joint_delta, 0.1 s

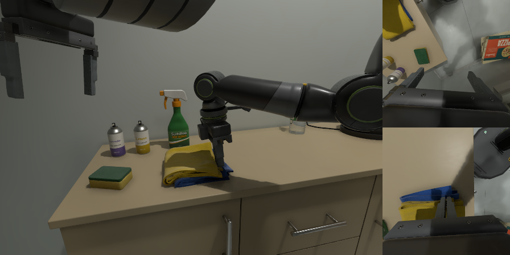R joints 23 -4 78 -6 -104 -38, 509 -187 43, -8 -8 -99, -69 73 0, 4. L joints 58 -5 62 -5 -112 26, 667 102 266, 10 12 -99, -21 97 9, 110. Torso joints 839. Camera 299 244 286, 55 -79 -29, -83 -56 -4

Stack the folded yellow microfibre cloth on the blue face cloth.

R501500505500494500501
